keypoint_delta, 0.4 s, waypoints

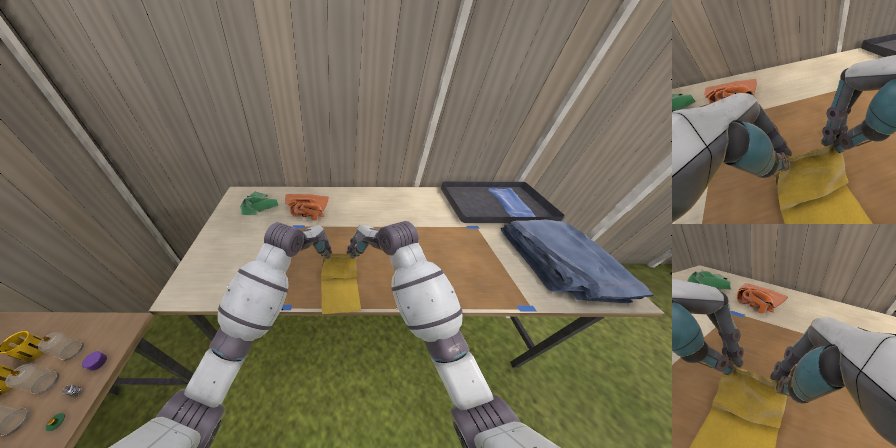R 66 637 546, -37 93 0, 0 0 100, 0, tips 21 54 153, 36 64 155, 5 66 155. L -31 639 547, 41 91 0, -1 0 -100, 0, tips 17 -55 153, 26 -68 156, 5 -68 155. Base. Head 0 42. Camera 1551, 0 67 74, 100 0 0

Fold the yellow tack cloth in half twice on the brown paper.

R502510539499499483499502483t504525489i493481491m501490495 L499509538500498484499501484t508474489i503522491m501510495 B500500500 E500500
